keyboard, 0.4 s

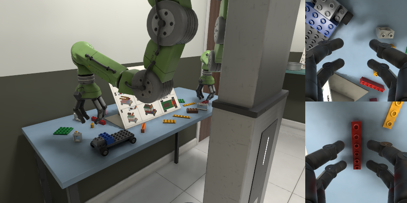R 342 368 1211, 0 100 0, -75 0 66, 32, tips 18 -24 147, 18 24 147, -18 24 146, -18 -24 147. L -245 309 725, 2 100 2, -99 2 16, 38, tips 18 27 147, 18 -27 147, -18 -27 146, -18 27 147. Base. Camera 413, 0 31 95, 100 0 0

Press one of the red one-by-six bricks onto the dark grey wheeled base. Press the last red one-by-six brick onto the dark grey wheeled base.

R> a1 f14 w1 x1 L> a13 f3 w34 q15 l1 x2 thumb 0 -1 0 index 0 1 0 ring 0 -1 0
